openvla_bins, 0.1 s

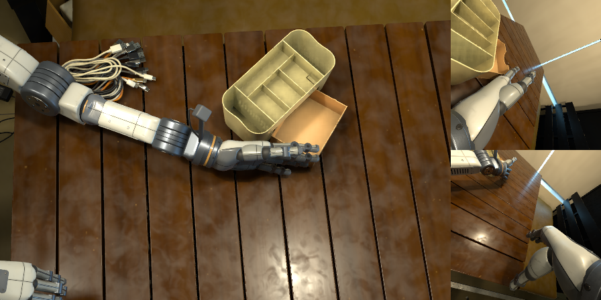R -331 220 1116, -2 33 94, 100 5 1, 96, tips 15 -12 123, 21 106 124, 4 106 125, -13 107 122, -28 104 102. L 104 70 1206, 61 75 -26, -74 43 -51, 48, tips 69 -87 87, 34 -146 93, 6 -154 102, -23 -148 93, -49 -123 83. Camera 1266, 2 -32 -95

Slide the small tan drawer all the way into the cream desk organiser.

128 128 128 128 128 128 255 128 128 128 128 128 128 128 128 128 128 128 128 128 128 128 128 127 128 128 128 128 127 128 128 128 128 128 128 128 128 128 128 128 128 128 128 128
